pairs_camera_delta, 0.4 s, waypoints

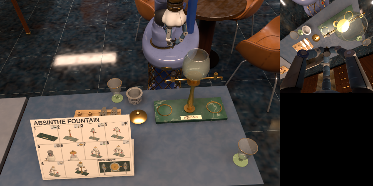R 135 -213 993, 5 67 74, 52 61 -59, 16, tips 0 -15 146, 15 9 146, -13 8 147. Base. Camera 1065, -5 -67 -74

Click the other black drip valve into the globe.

position x=+90 y=-3 z=-4 rotation rx=+0.2 ry=+0.2 rz=-0.3 grip=-14 thumb thumb_x=+0 thumb_y=+11 thumb_z=-5 index index_x=-13 index_y=-9 index_z=-7 middle middle_x=+16 middle_y=-9 middle_z=-9 | base forward=+0 left=+0 turn_left=+0.0
